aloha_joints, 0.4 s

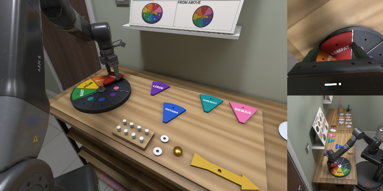R joints -68 55 62 -2 59 57, 363 564 64, 6 4 -100, 22 -98 -3, 94. Torso joints 405. Base. Camera 241 -153 444, 30 73 -61, 91 -41 -5
[-1.192, 0.955, 1.090, -0.043, 1.036, 0.995, 0.86, 0.405, 0.000, 0.000, 0.000]

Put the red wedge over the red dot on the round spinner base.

[-1.190, 0.971, 1.104, -0.044, 1.006, 0.995, 0.78, 0.405, 0.000, 0.000, 0.000]
